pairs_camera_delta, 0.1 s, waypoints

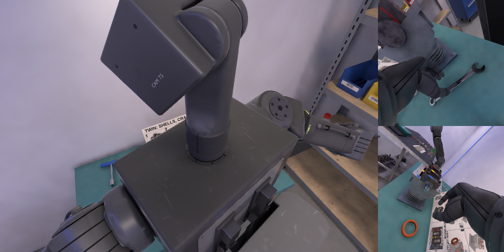R 206 98 918, -21 72 66, -95 2 -31, 11, tips 12 23 105, 13 56 105, 6 37 62, -8 34 55, -18 33 50. L -166 381 932, 4 69 72, -93 28 -22, 29, tips 12 -19 104, 17 -60 105, 4 -60 105, -10 -61 102, -23 -63 92. Base. Camera 976, -4 -70 -72

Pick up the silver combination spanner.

R: position x=+0 y=+1 z=-1 rotation rx=+0.3 ry=+0.0 rz=+0.4 thumb thumb_x=+0 thumb_y=+0 thumb_z=-1 index index_x=+1 index_y=-1 index_z=+0 middle middle_x=+0 middle_y=+0 middle_z=+0 ring ring_x=+0 ring_y=+0 ring_z=+0 little little_x=+0 little_y=+0 little_z=+0 | L: position x=+0 y=+16 z=+11 rotation rx=-0.3 ry=-0.2 rz=+0.1 grip=+1 thumb thumb_x=+0 thumb_y=+0 thumb_z=+0 index index_x=+0 index_y=+0 index_z=+0 middle middle_x=+0 middle_y=+0 middle_z=+0 ring ring_x=+0 ring_y=+0 ring_z=+0 little little_x=+0 little_y=+0 little_z=+0 | base forward=+1 left=+1 turn_left=+0.0
